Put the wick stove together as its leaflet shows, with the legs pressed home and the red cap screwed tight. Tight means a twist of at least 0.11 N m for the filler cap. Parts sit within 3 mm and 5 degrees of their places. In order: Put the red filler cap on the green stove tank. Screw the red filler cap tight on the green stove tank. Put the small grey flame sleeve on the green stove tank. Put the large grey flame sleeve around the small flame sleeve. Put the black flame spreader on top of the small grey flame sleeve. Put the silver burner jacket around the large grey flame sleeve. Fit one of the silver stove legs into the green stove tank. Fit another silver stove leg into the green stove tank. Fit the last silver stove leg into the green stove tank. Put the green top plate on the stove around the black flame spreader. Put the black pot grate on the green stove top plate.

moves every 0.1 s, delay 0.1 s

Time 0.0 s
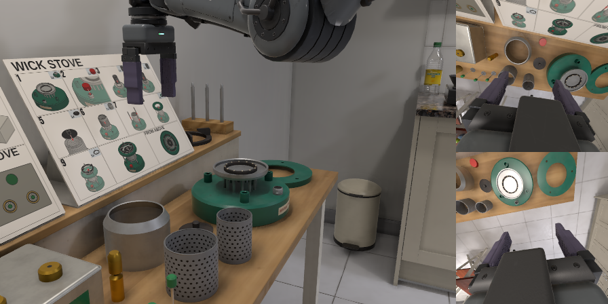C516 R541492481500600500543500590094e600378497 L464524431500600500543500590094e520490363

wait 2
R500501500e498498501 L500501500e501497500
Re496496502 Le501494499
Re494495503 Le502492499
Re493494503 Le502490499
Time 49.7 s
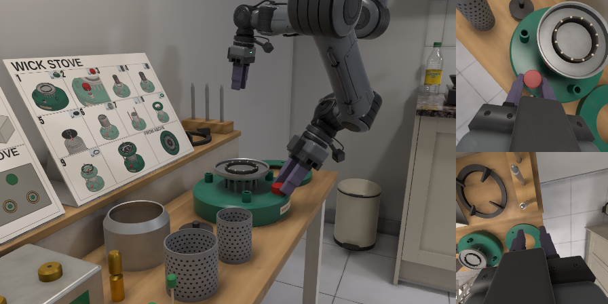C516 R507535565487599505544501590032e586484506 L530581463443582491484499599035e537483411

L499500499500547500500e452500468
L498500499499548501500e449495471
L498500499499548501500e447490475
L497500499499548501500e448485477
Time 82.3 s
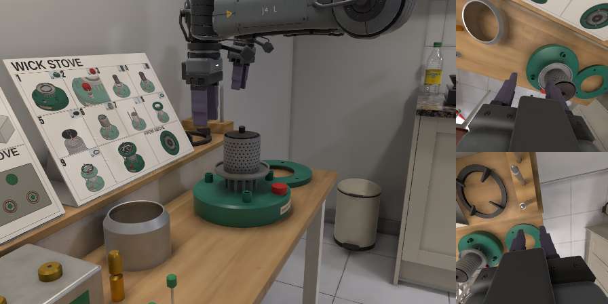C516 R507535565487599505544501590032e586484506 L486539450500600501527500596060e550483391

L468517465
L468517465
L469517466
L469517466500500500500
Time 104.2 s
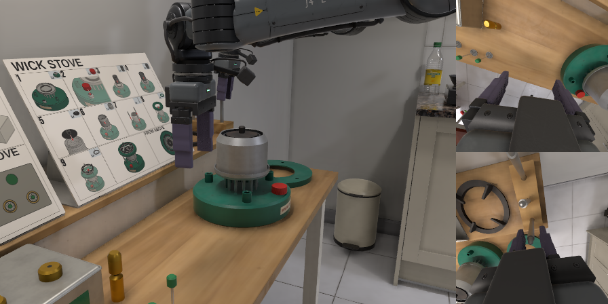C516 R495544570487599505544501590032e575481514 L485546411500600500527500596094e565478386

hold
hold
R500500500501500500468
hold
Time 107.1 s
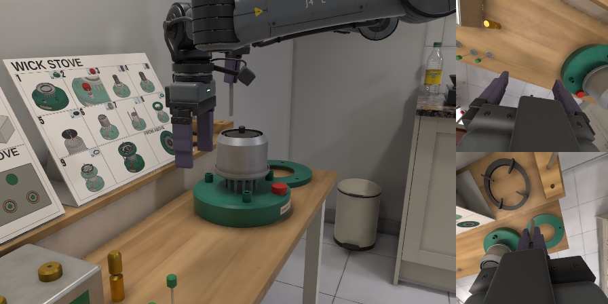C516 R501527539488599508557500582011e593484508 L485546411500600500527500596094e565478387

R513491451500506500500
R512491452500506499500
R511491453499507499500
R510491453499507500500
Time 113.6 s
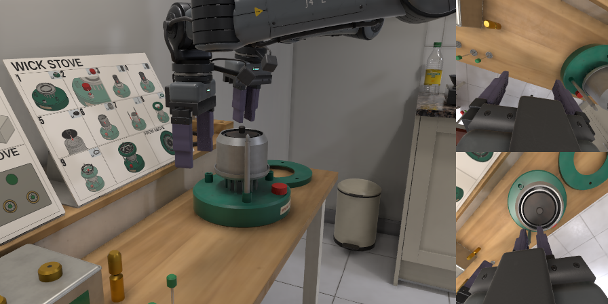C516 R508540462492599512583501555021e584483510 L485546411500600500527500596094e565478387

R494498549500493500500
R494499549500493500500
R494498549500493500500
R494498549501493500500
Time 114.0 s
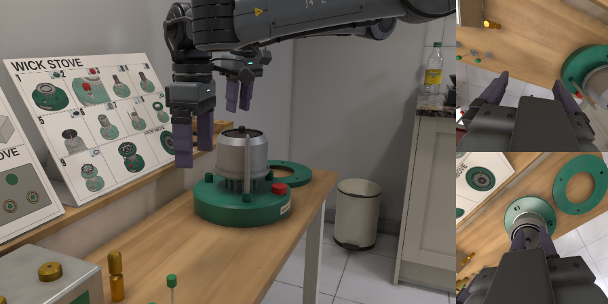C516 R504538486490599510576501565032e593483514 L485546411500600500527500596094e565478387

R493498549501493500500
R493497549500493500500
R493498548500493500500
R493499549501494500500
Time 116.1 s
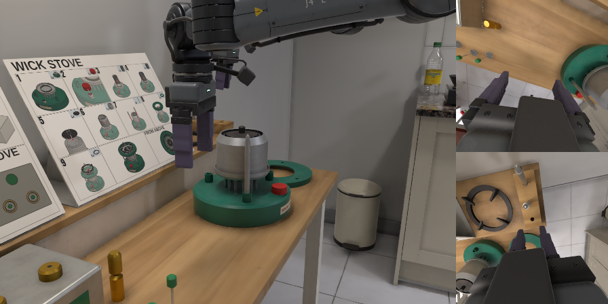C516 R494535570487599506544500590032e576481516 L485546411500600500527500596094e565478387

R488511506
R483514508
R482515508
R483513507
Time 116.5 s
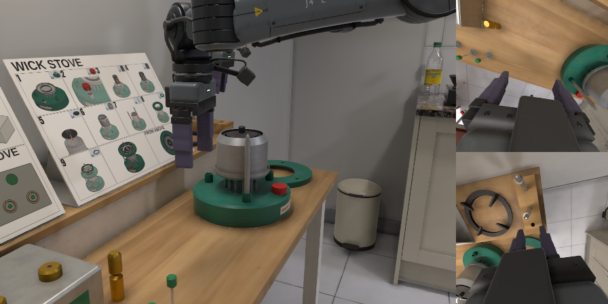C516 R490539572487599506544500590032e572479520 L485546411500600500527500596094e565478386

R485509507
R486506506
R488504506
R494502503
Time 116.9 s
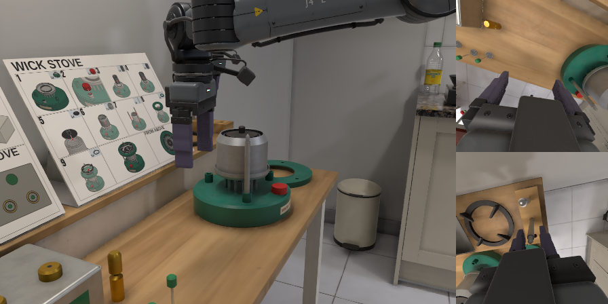C516 R483544575487599506544500590032e566476525 L485546411500600500527500596094e565478386

hold
R500500499
R499500500500500500468
hold
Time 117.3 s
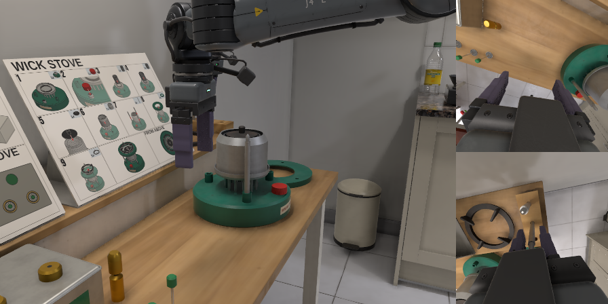C516 R481544576487599506544500590032e564475527 L485546411500600500527500596094e565478386

hold
hold
hold
hold
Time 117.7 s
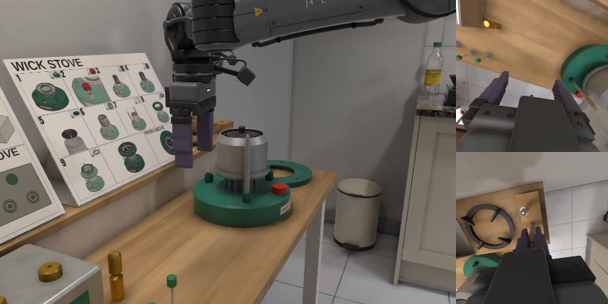C516 R481544576487599506544500590012e564474527 L485546411500600500527500596094e565478387

R500496500
R500489500
R500483500
R500480500
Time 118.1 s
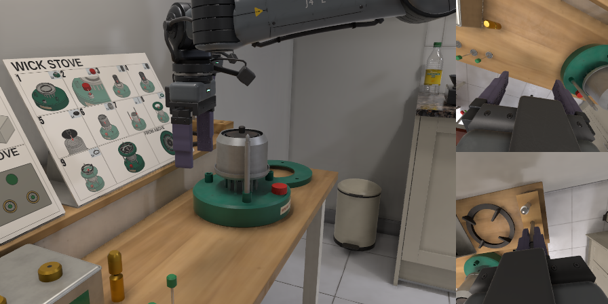C516 R481543576487599506544500590011e564475526 L485546411500600500527500596094e565478387

R500481500
R500484500
R500490500
hold
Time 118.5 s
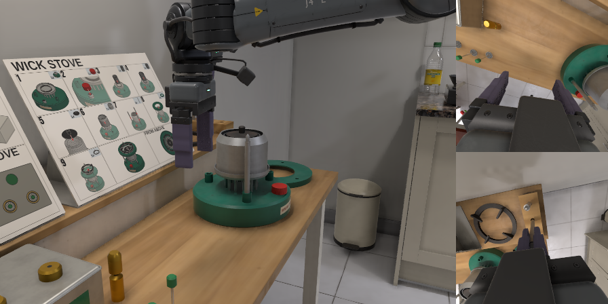C516 R481534576487599506544500590011e564475525 L485546411500600500527500596094e565478387

hold
R500500500
hold
R500500494500497500500
R501499484500494500500
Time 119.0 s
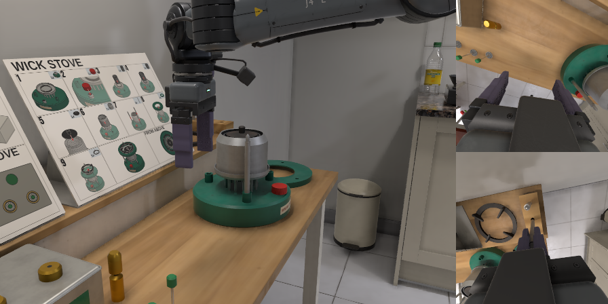C516 R481533576487599506543500590011e564475525 L485546411500600500527500596094e565478387

R502499471500490500500
R502499460499486500500
R503499453499484500500
R503499451500483500500
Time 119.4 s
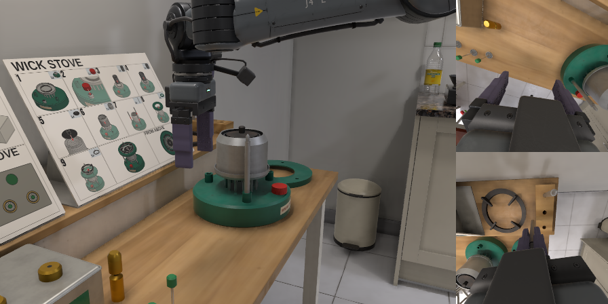C516 R482532562486599503526501596011e568478518 L485546411500600500527500596094e565478387

R503499450500483499500
R503499450500483500500
R503498451500483500500
R503498451499483500500
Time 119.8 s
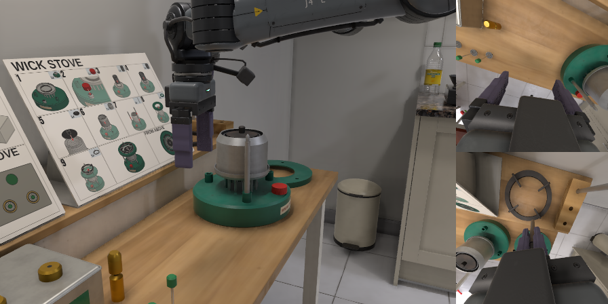C516 R483532542486599501503500600011e574481508 L485546411500600500527500596094e565478387

R501497451499482500500
R502498451500483500500
R502500451500483500500
R503501451500483500500
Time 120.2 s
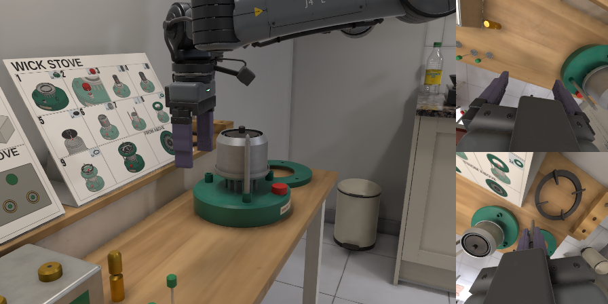C516 R485531517486599496474500596011e578482500 L485546411500600500527500596094e565478387

R502503451499483500500
R502505452499483500500
R502508454500483500500
R503512457500484500500
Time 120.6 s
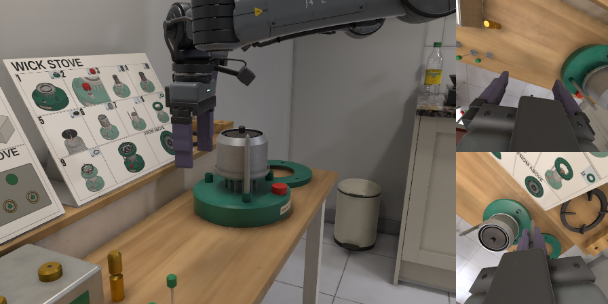C516 R485532498487599493452500588011e580483496 L485546411500600500527500596094e565478387

R503516467499488499500
R501519478499493500500
R500521489500496500500
R501522496500498500500e495500514
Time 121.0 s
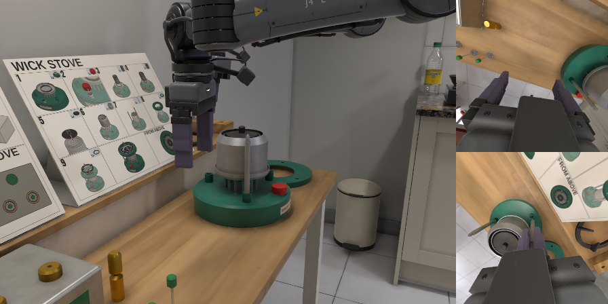C516 R486540482490599491436501577011e580483497 L485546411500600500527500596094e565478386

R500519498
R500514501
R500509500
hold
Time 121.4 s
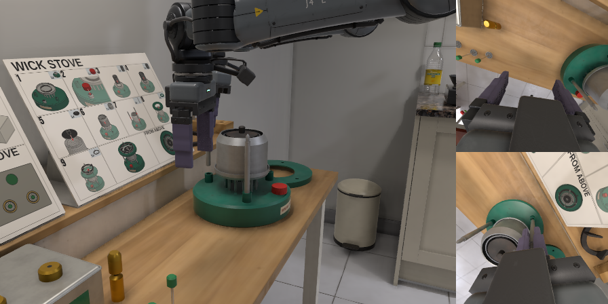C516 R486548482490599490435501576011e578483502 L485546411500600500527500596094e565478387

hold
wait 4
R500500499
hold
hold
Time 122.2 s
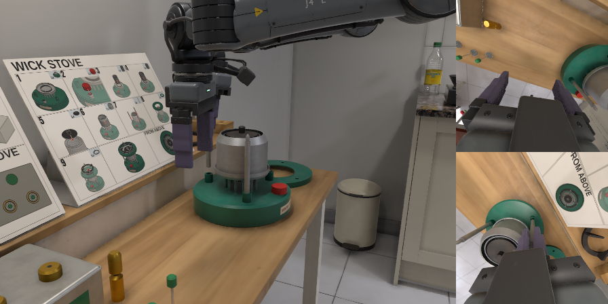C516 R486549482490599490435501576011e578483503 L485546411500600500527500596094e565478387

hold
R500504499
R501509498
R501510499
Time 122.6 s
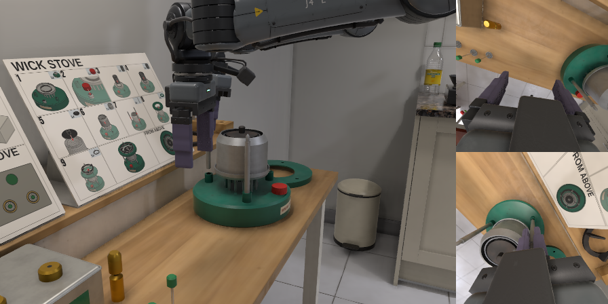C516 R486549481490599490435501576011e578483503 L485546411500600500527500596094e565478387

R501509500
R500508500
R500509500
R501511499
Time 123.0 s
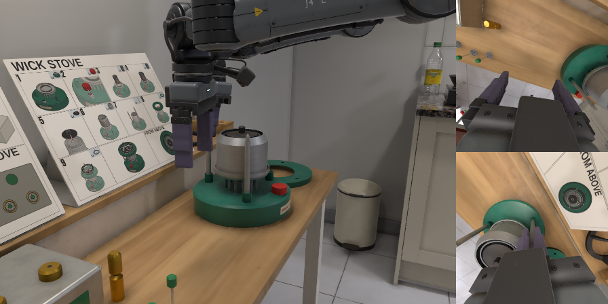C516 R487554481489599491435500576011e577482505 L485546411500600500527500596094e565478387

R501511500
R500511500
R500510500
R501507499
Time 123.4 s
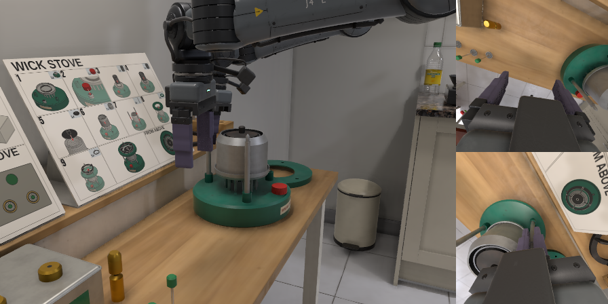C516 R487558481489599490435501576011e576482506 L485546411500600500527500596094e565478387

R501507499
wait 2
R501505499
R501503499
R501501500
R501499500
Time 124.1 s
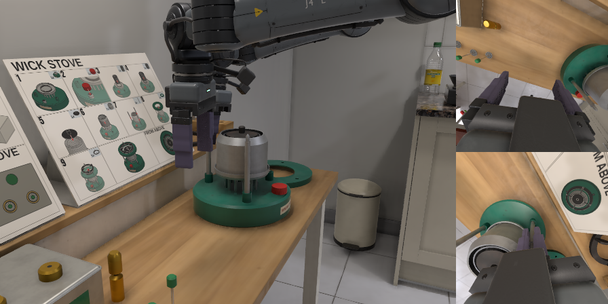C516 R487558481489599490435500576011e576482506 L485546411500600500527500596094e565478387

R501498500
hold
hold
R501498500500500500515
R501498500500500500510
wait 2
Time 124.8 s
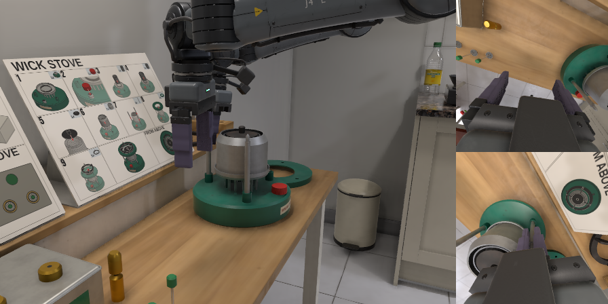C516 R487558481489599490435500576011e576482507 L485546411500600500527500596094e565478387

hold
hold
R501494500
R502483501
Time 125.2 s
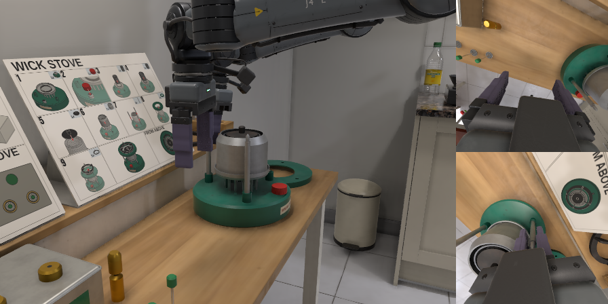C516 R487558481489599490435500576021e576482506 L485546411500600500527500596094e565478387

R505471504500501500511
R509461508500502499500
R518463516500506499500
R528472524500511500500
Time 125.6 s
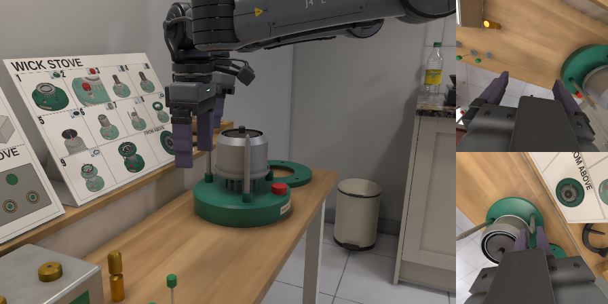C516 R489545483489599490436501577025e581483501 L485546411500600500527500596094e565478387

R534482532500515500500
R531488538500517499500
R520492543501518499500
R507495546501518500500
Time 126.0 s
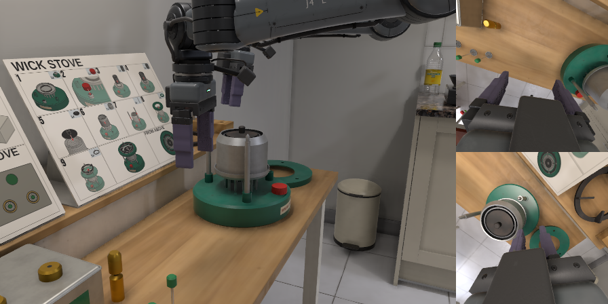C516 R502536497487599492454501589032e596484493 L485546411500600500527500596094e565478387

R495498549500517500500
R487499549500517500500
R483498549500517500500
R483498550501517499500
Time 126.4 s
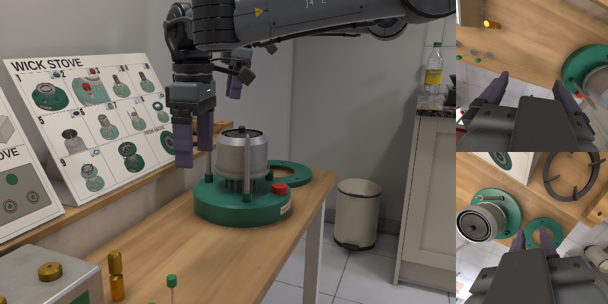C516 R501535518486599496479501598032e593484494 L485546411500600500527500596094e565478387

R484499550501516499500
R484500551500516500500
R484500550500516501500
R483500550501516500500
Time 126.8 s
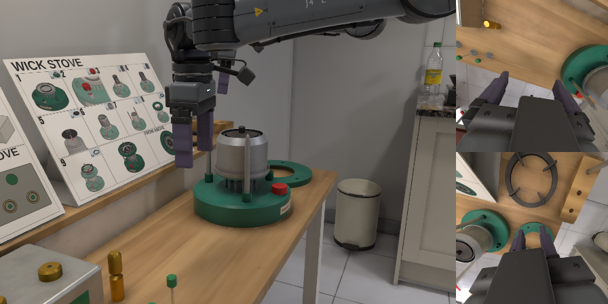C516 R494534540486599499505501600032e582483503 L485546411500600500527500596094e565478387

R483500549501517500500
R483499549501517500500
R486500543500514500500
R489500535500511500500
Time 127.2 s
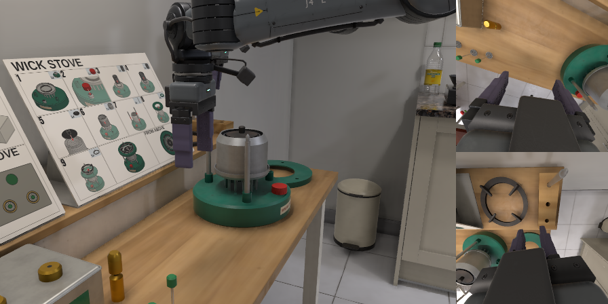C516 R486534562487599503530501595032e571480516 L485546411500600500527500596094e565478387

R492500525501508501500
R495500517501505501500
R497500509500503500500
hold
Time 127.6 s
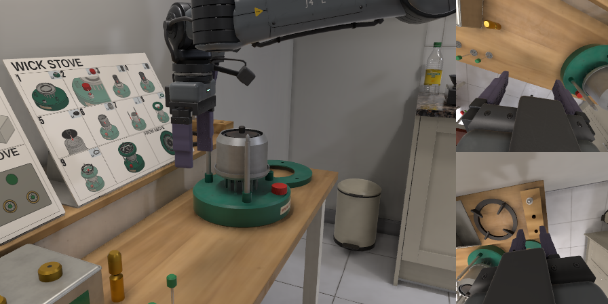C516 R483534574487599505542501591032e566476524 L485546411500600500527500596094e565478387

hold
hold
hold
R494506503
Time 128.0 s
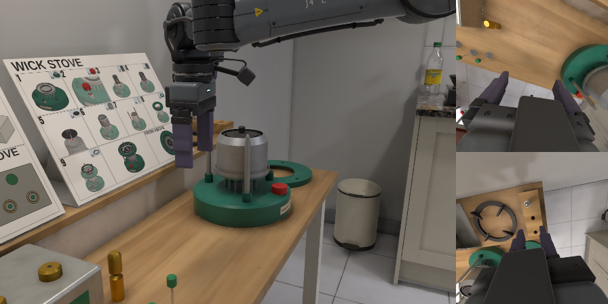C516 R482534575487599505543501590032e565476524 L485546411500600500527500596094e565478387

R488512506
R483515509
R482516509
R482514508
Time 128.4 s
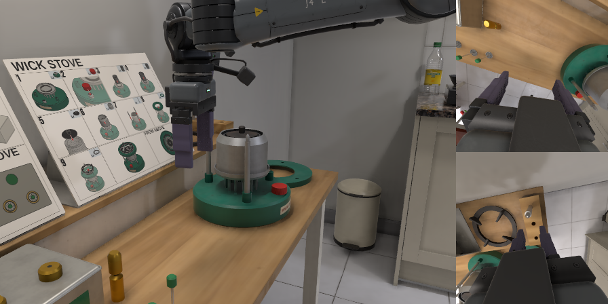C516 R478539578487599505543501590032e561472529 L485546411500600500527500596094e565478387

R483510508
R486506507
R489504506
R494502503
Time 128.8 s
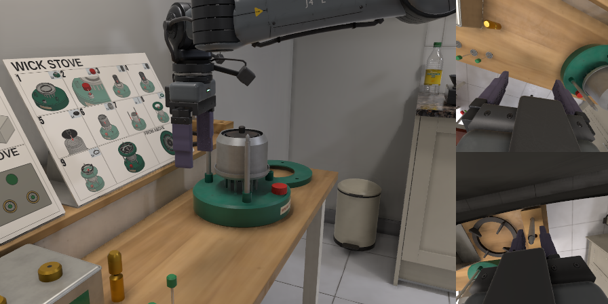C516 R470544581487599505543501590032e552465534 L485546411500600500527500596094e565478387

R498500501
R500500500
R500500500501500500468
hold
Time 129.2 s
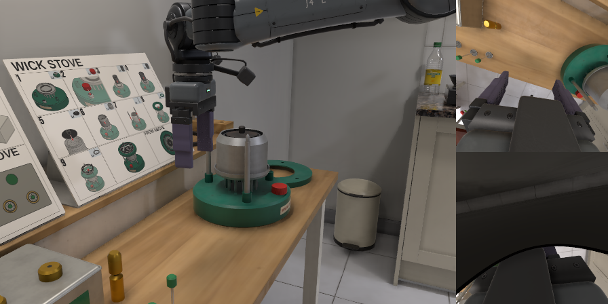C516 R469544582487599505543501590032e550463536 L485546411500600500527500596094e565478387

hold
hold
hold
hold
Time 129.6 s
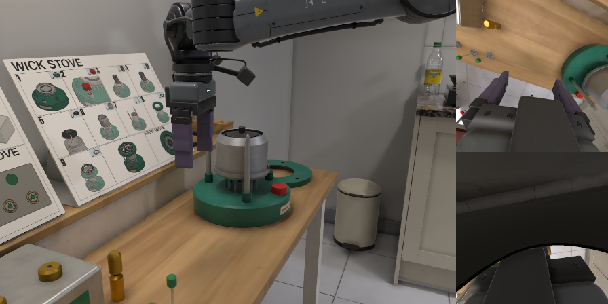C516 R469544582487599506543500590012e550463535 L485546411500600500527500596094e565478387

R500496500
R500490500
R500483500
R500478500
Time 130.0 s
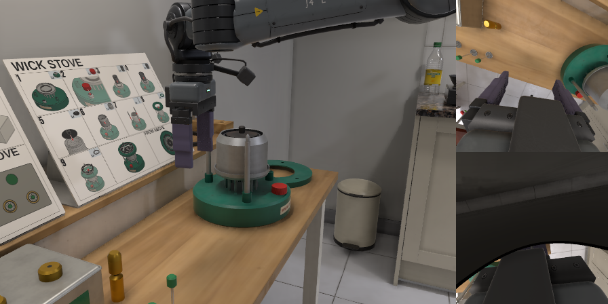C516 R469543582487599506543500590011e551464535 L485546411500600500527500596094e565478387

R500480500
R499485500
R499490500
hold
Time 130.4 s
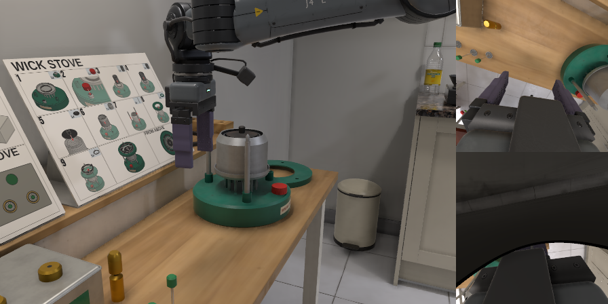C516 R469534582487599506543500590011e552466534 L485546411500600500527500596094e565478387

hold
hold
hold
R506500489500499500500
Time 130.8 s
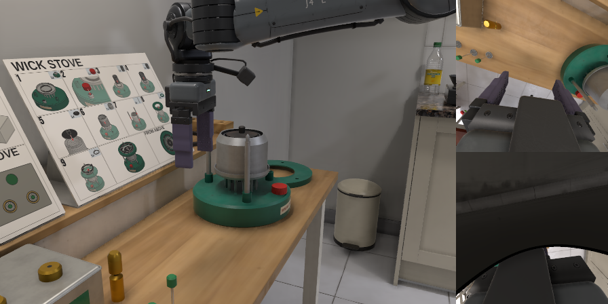C516 R469533582487599506543500590011e552466534 L485546411500600500527500596094e565478387

R513499478500497500500
R520500466499495500500
R524499460499495500500
R526500456500494500500
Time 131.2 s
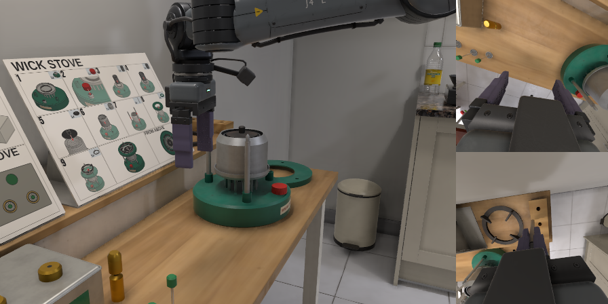C516 R475532571487599505538501592011e559472527 L485546411500600500527500596094e565478387

R527500455500494500500
R527499455500494500500
R526499455500494499500
R526499455500494499500
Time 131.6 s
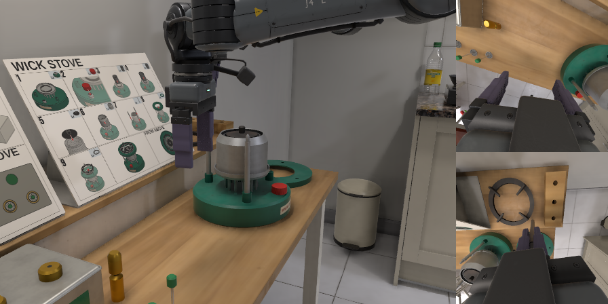C516 R487532551486599504530500596011e574481512 L485546411500600500527500596094e565478387

R525498455499494500500
R526499455499494500500
R526499455500494500500
R527499456500494500500
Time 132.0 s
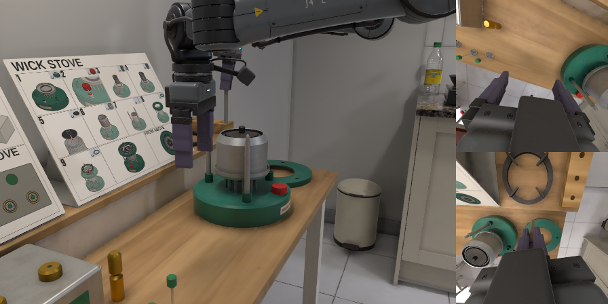C516 R497531533486599503522500598011e589484501 L485546411500600500527500596094e565478387

R527500455499493499500
R526501455499493499500
R526503455500494500500
R527506456500494500500
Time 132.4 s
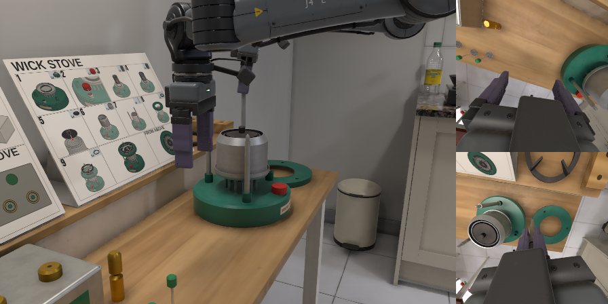C516 R511531510486599501511500599011e605484497 L485546411500600500527500596094e565478387

R526508456499494500500
R523510458499494500500
R520513464500495500500
R514518475500497500500
